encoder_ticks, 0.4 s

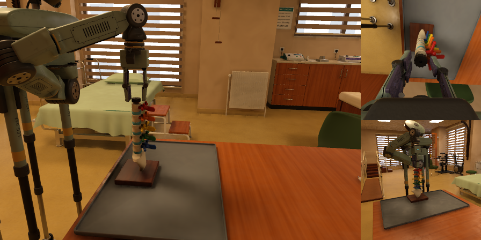R joints 74 110 -59 112 -58 109 124, 591 -79 308, 0 0 -100, 97 26 0, 40. Torso joints 621. Base. Camera 963 -841 501, -26 91 -32, 96 28 2
2890,3303,1375,3317,1385,3284,3453,40,621,0,0,2048

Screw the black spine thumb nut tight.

2890,3304,1376,3318,1383,3287,2900,40,619,0,0,2048
